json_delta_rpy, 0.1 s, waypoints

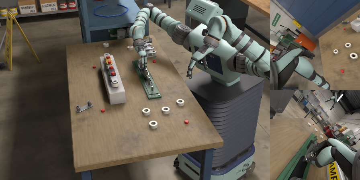R 423 -232 60, 11 17 -98, 46 87 20, 9, tips 13 28 104, 21 51 106, 5 48 105. L 516 259 268, 0 0 -100, -100 0 0, 81, tips 13 10 103, 18 -89 104, 3 -90 105. Base. Camera 1411 1078 936, -49 -69 -53, -80 60 -4

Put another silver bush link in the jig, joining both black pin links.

{"right": {"position": {"x": -0.1, "y": -0.3, "z": -11.0}, "rotation": {"roll": -0.3, "pitch": 0.0, "yaw": -0.1}, "grip": 0.00, "thumb": {"thumb_x": 4.7, "thumb_y": 15.0, "thumb_z": -5.0}, "index": {"index_x": -3.1, "index_y": -14.4, "index_z": -5.6}, "middle": {"middle_x": 1.0, "middle_y": -1.0, "middle_z": 0.0}}, "left": {"position": {"x": 0.1, "y": 0.1, "z": -0.1}, "rotation": {"roll": 0.0, "pitch": -0.1, "yaw": 0.0}}, "base": {"forward": 0.5, "left": -0.1, "turn_left": 0.0}}
